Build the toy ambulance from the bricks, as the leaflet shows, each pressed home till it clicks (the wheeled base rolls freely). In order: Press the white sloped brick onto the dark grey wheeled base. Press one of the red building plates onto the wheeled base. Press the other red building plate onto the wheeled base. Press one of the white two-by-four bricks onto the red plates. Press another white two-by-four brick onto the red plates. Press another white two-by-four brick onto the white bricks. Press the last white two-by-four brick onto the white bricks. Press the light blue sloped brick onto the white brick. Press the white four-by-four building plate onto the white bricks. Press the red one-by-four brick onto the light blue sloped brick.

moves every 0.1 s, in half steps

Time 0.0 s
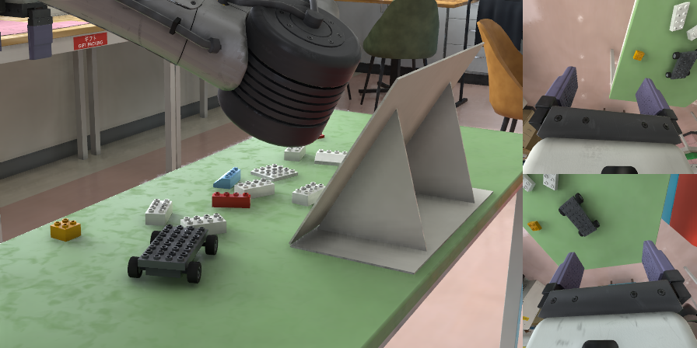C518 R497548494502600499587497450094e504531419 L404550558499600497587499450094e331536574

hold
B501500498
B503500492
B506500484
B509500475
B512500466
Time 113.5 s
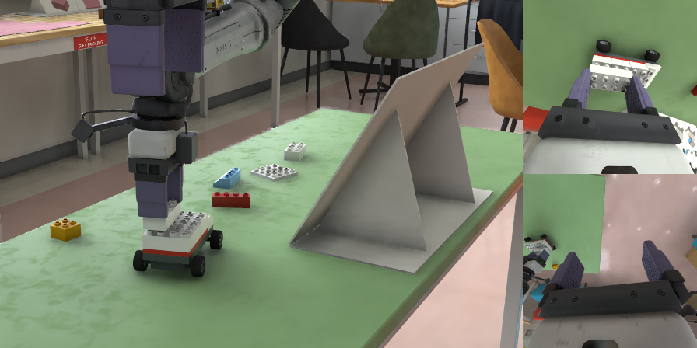C518 R478533402499600497479497402094e409516374 L466593504503600500521499598057e499528577

L497512501
L497508501
L497508501500500500500
L497506501
L495508502
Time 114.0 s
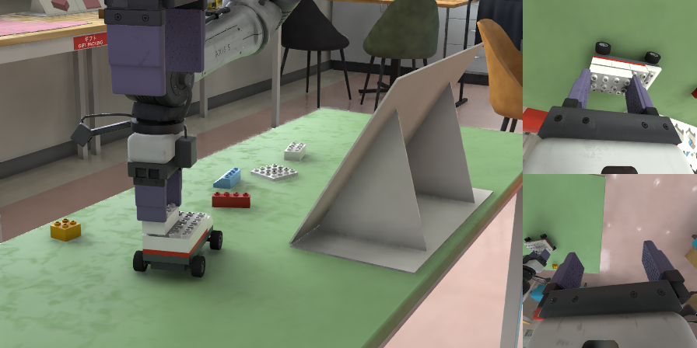C518 R478533402500600497479497402094e409516374 L465594504503600500521500598057e499529577

L492508503
L494514504
L497520503
L498526504
L498530504
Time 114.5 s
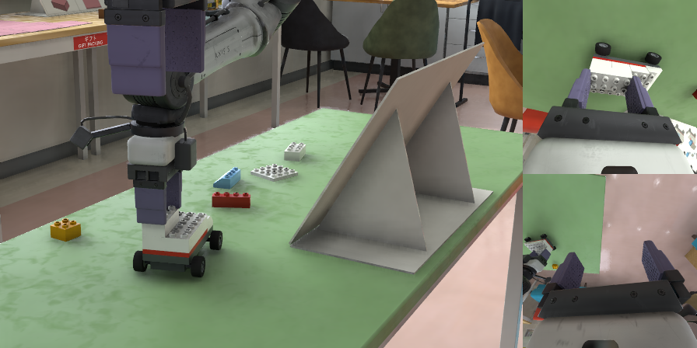C518 R478533402500600497479497402094e409516374 L465595504503600500521500598057e499529576

L498528504
L498530505
hold
hold
L498524505
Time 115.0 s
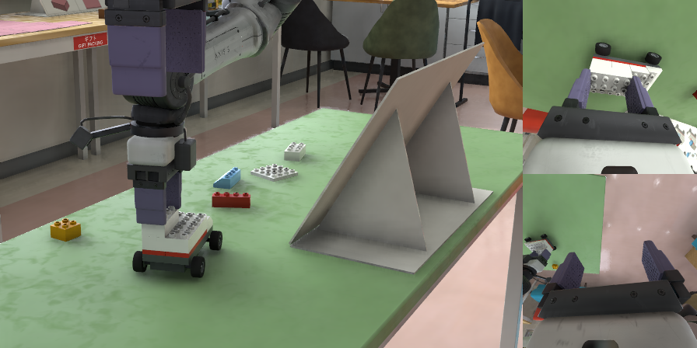C518 R478533402500600497479497402094e409516374 L465595504503600500521500598057e498530576

L498516505
L498512505
L496508505
L496506505
hold
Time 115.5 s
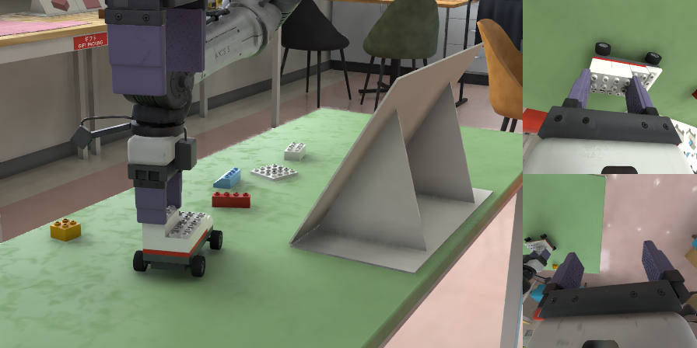C518 R478533402500600497479497402094e409516374 L465595504503600500521500598057e499529577

hold
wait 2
L495506502500500500514
L495506502500500500508
hold
hold
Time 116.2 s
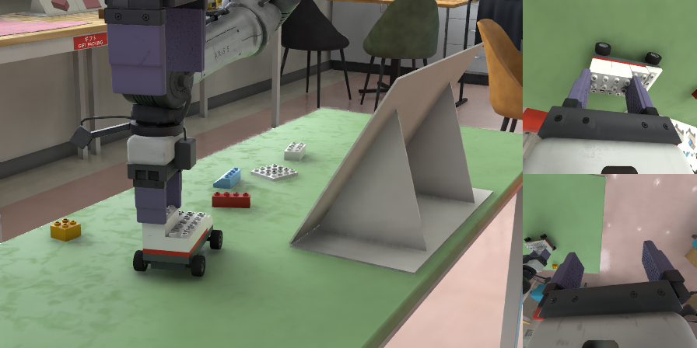C518 R478533402500600497479497402094e409516374 L465595504503600500521500598059e499529577

hold
hold
L496504500
L497498501
L499488508499496502500
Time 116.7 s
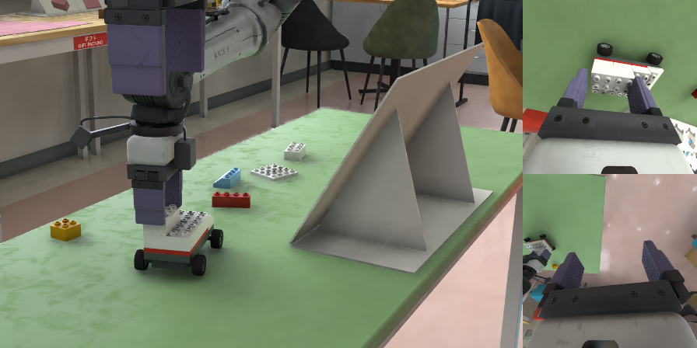C518 R478533402499600497479497402094e409516374 L465595504503600500521499598065e499529577

L506478520499488502500
L516476538500476500511
L525480557500464500500
L529488577500452500500
L537496593500442500500
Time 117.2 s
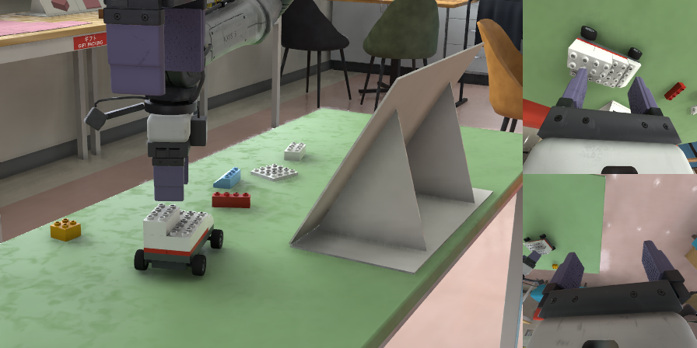C518 R478533402500600497479497402094e409516374 L469590516503600500495500600071e498527591

L540500601500438500500
L542502602500436500500
L540506601500436500500e462472608
L535512602502436501500
L537514602502436501500
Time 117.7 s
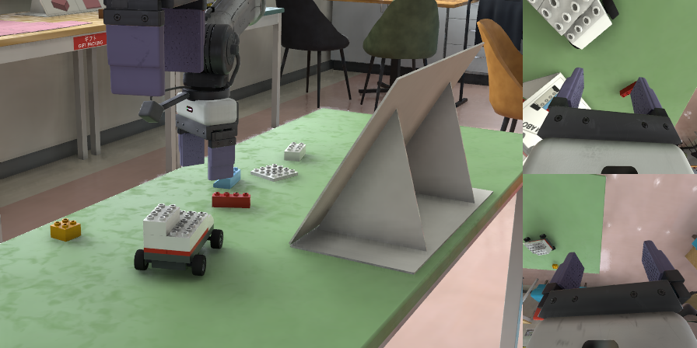C518 R478533402500600498479497402094e409516374 L480591543502600502442500581076e489521621

L539512603500436500500
L540512601500438500500
L539516599500438500500
L537516598500438500500
L537514602500436500500
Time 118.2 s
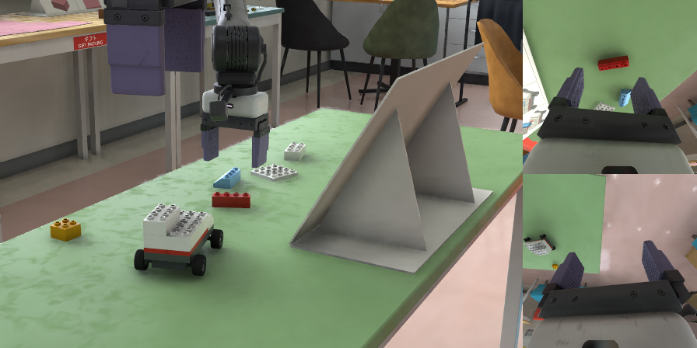C518 R478533402500600497479497402094e409516374 L490594569500600502407499536076e475512641

L536510604502436501500
L536510604502436501500
L538510601500438500500
L540510601501438498500
L540506601501436498500
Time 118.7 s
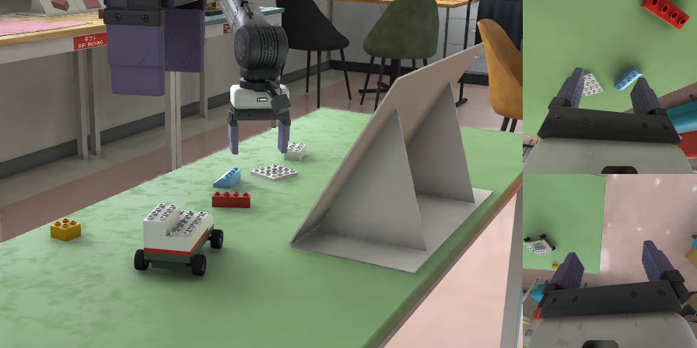C518 R478533402500600497479497402094e409516374 L500597597498600502402499479076e464503652

L536504600500436500500e480468520
L534506599500436500500
L537508598500436500500
L537510598500436500500
L537508598500438500500
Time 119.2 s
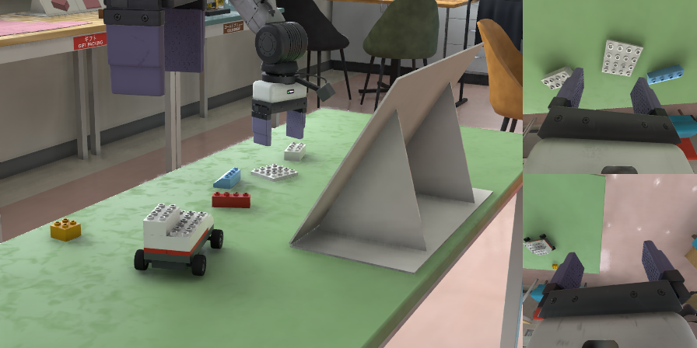C518 R478533402499600497479497402094e409516374 L509599623497600501431499428076e459497656

L535510597502440501500
L531514591502444501500
L525518577501452498500
L516520558501466498500
L508522536500480500500
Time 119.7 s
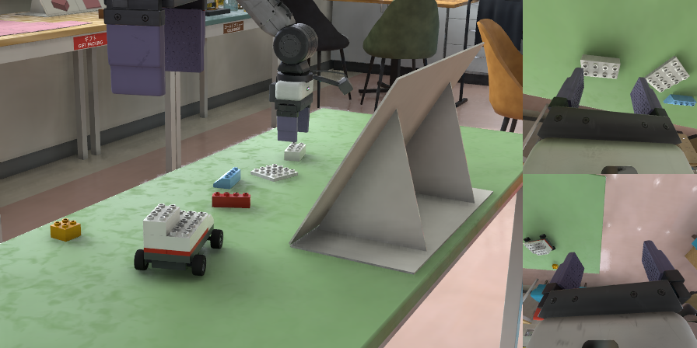C518 R478533402499600497479497402094e409516374 L516603644497600500470499405076e459499656

L503522519500490500500
L499518506
L497514503
L497508501
hold
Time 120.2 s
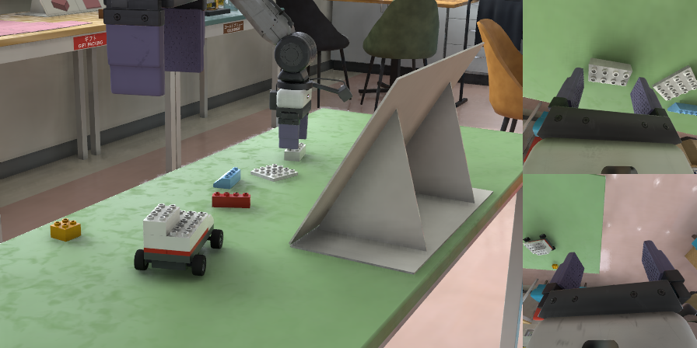C518 R478533402499600497479497402094e409516374 L516607647497600500474499403076e460502655

hold
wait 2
L499504502
L499506502
L500508500
L500508500500502500500
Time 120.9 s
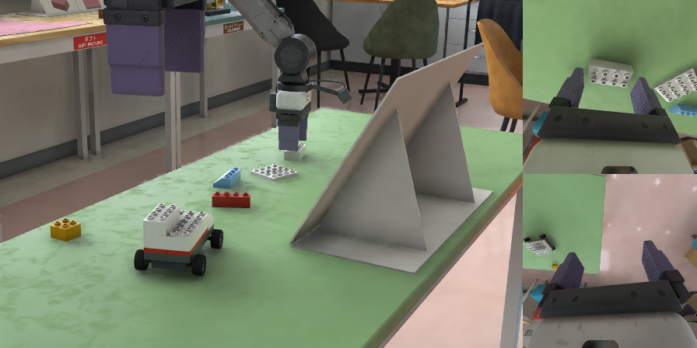C518 R478533402499600497479497402094e409516374 L516608647497600500474499403076e460503654

L500506500
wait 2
L502500501500500500482
hold
L500500500
hold
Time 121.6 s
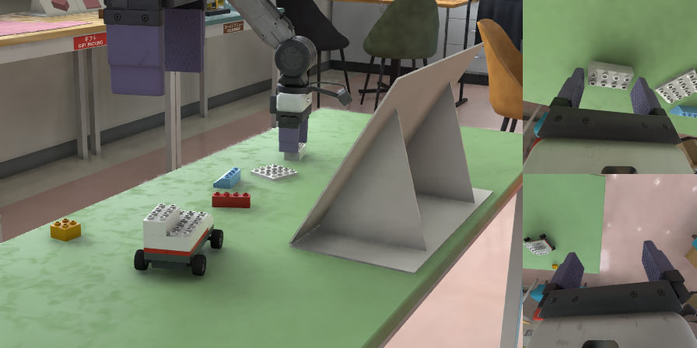C518 R478533402499600497479497402094e409516374 L516609647497600500473499404074e461503654

hold
hold
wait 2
L500502500
L502506501
L502508501
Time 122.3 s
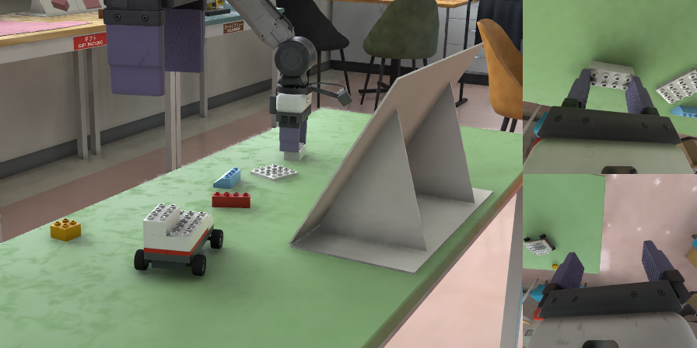C518 R478533402499600497479497402094e409516374 L516609647497600500474499404058e461503654

L501508498
hold
L499508497500500500489
hold
hold
hold
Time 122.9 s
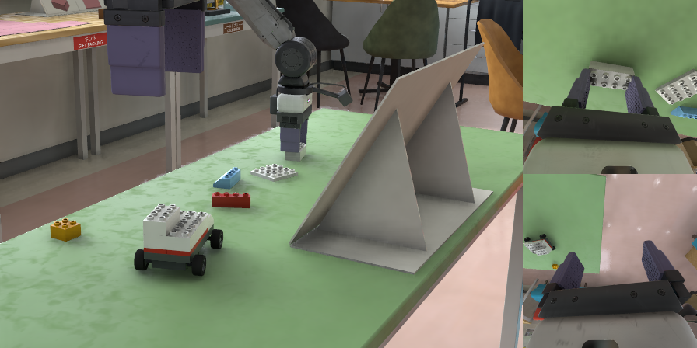C518 R478533402499600497479497402094e409516374 L516609648497600500474499404057e461504654

hold
hold
L497502497
L496492498
L496480500
L498468504
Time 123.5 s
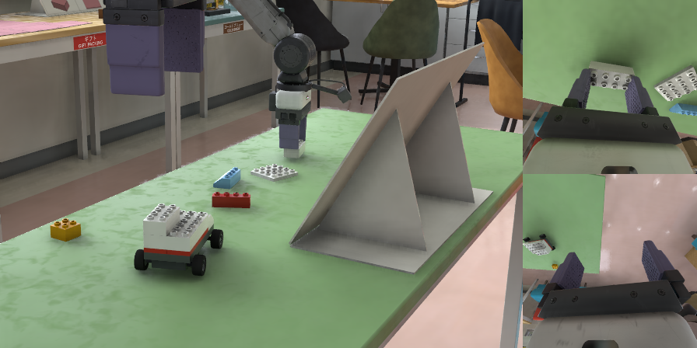C518 R478533402499600497479497402094e409516374 L516607647497600500474499404057e460502655

L499466502
L500468500
L501476498
L502484501
L502492501
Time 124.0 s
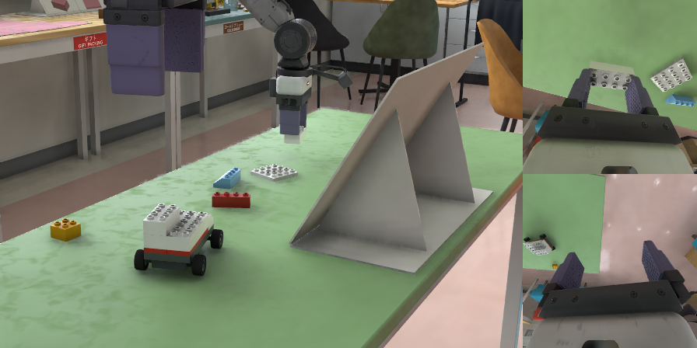C518 R478533402499600497479497402094e409516374 L516600648497600500474499404057e458498657

hold
hold
hold
L496498489500506500500
L492496474500516500500
L485496450500530500500
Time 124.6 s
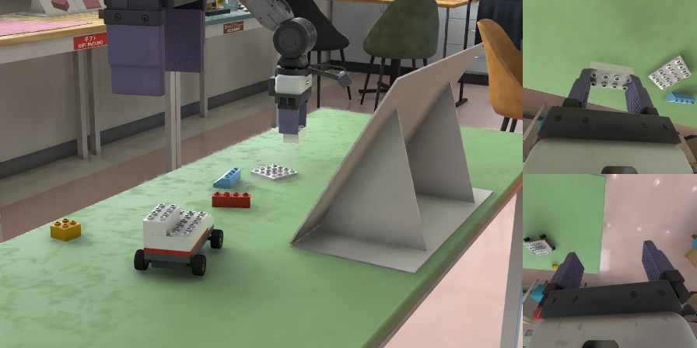C518 R478533402499600497479497402094e409516374 L515599645497600500469499405057e458497657

L481496426500544500500
L476492403500556500500e508496497
L471488388499564502500
L472488387499566502500
L471490390500566500500
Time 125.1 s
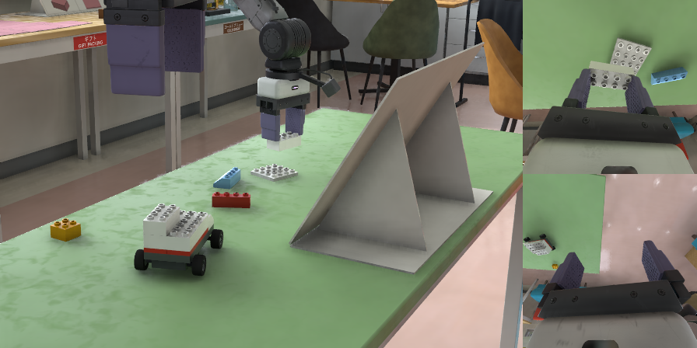C518 R478533402499600497479497402094e409516374 L509597621497600502427499432057e459497656

L468488396498566499500
L466486395498568499500
L470484392499568502500
L473486389500566500500e540526470
L473486394500566500500
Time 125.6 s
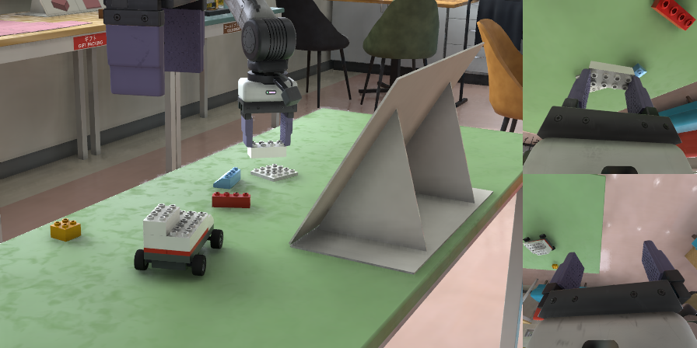C518 R478533402499600497479497402094e409516374 L501594592499600503401499486057e466503651

L470486396500566500500
L466486395499566502500
L466486390500568500500
L465484388500566500500
L461482386500566500500e560536426
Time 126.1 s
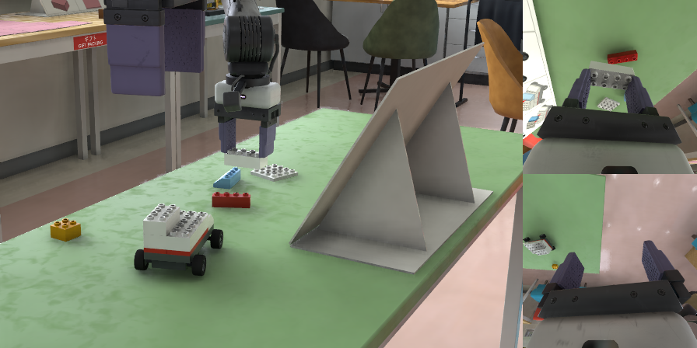C518 R478533402499600497479497402094e409516374 L493590564501600503411499546057e478512638

L463480391499564502500e561528422
L470478396500566500500e559522417
L473480395500566500500e559520408
L472484391498566499500
L471490388499566502500
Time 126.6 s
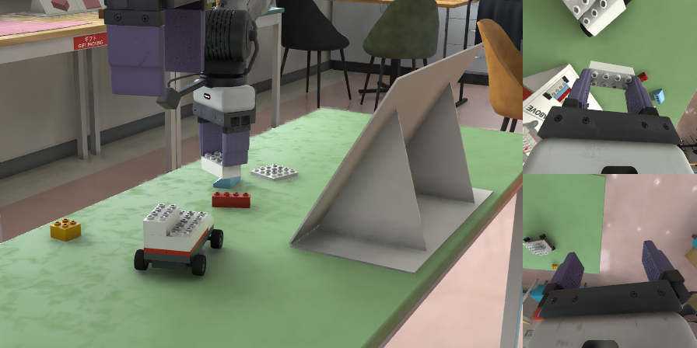C518 R478533402499600497479497402094e409516374 L485585536502600502453499588057e494519615

L471494388499566502500
L472498391500566500500
L473498395498562499500
L476502412498552499500
L482508433500542500500
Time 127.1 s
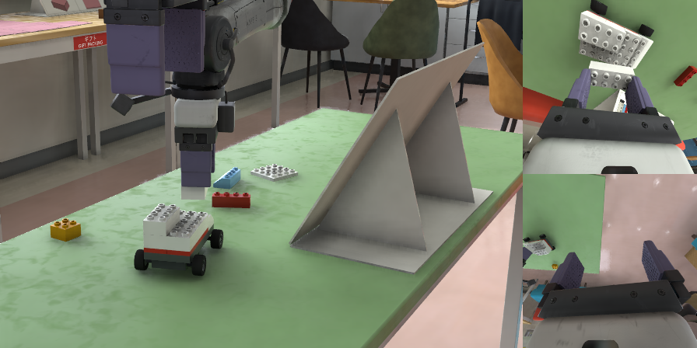C518 R478533402499600497479497402094e409516374 L478584510503600500503500600057e503522585

L489514462500526500500
L493516481500512500500
L496514494
L497508497
L500504500
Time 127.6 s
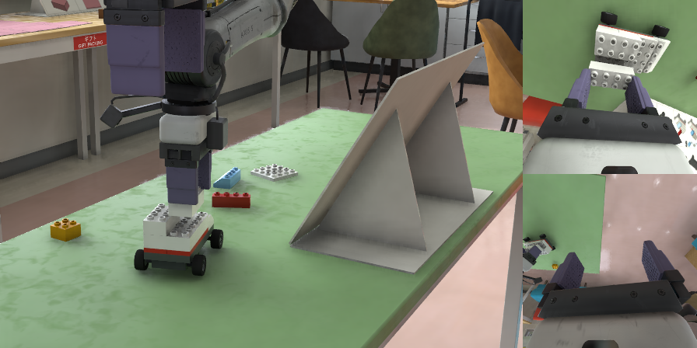C518 R478533402499600497479497402094e409516374 L476587502503600500520499598057e503523577

hold
L502502501500502500500
L500500500
hold
L500500500
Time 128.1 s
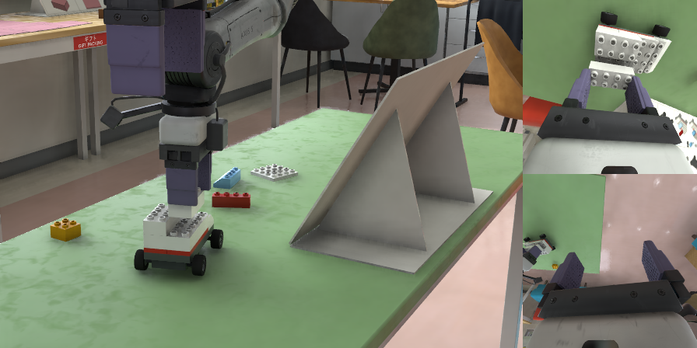C518 R478533402499600497479497402094e409516374 L476588502503600500521499598057e503523578

L499504502
L499510502
L499518502
L499522502500502500500
L497520501
